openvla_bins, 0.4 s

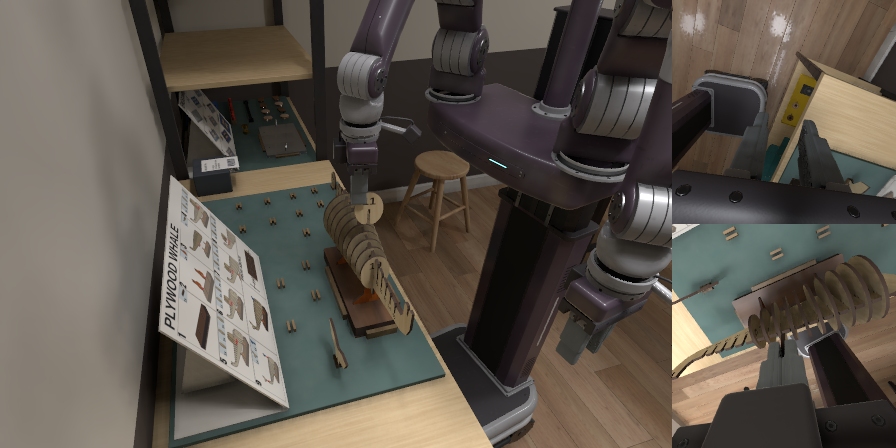R 42 -52 788, 1 80 61, -7 -60 79, 4. L 335 167 575, 0 80 60, -90 26 -35, 32. Base. Camera 708, -1 -80 -59

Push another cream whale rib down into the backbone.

141 171 95 127 100 108 0 128 128 128 128 128 128 86 128 128 128
